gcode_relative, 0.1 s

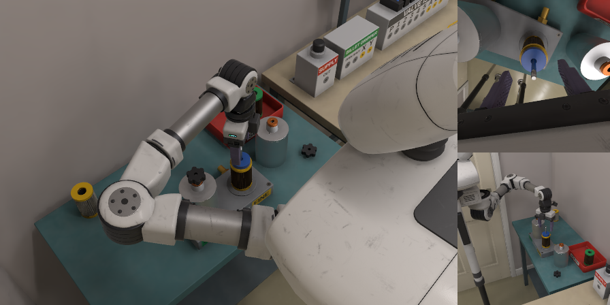R 589 -119 194, 0 0 -100, 49 -87 0, 74. Base. Camera 63 401 1091, 46 -42 -78, -71 -70 -4

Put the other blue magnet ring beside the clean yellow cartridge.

G91 G1 X0.0 Y0.0 Z-8.1 A-0.1 B0.0 C-2.7 S74.4
